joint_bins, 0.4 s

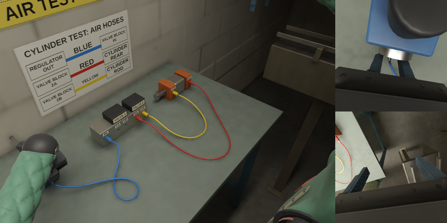R joints 125 65 -99 81 -79 114 -163, 741 -622 374, 0 0 -100, 0 -100 0, 110. L joints 93 74 -90 114 78 -79 48, 733 470 59, 32 4 -95, 13 -99 0, 33. Torso joints 533. Camera 101 510 783, 57 -50 -65, -66 -75 0

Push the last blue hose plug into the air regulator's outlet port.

129 127 128 127 128 130 128 255 157 141 130 141 148 104 125 76 123
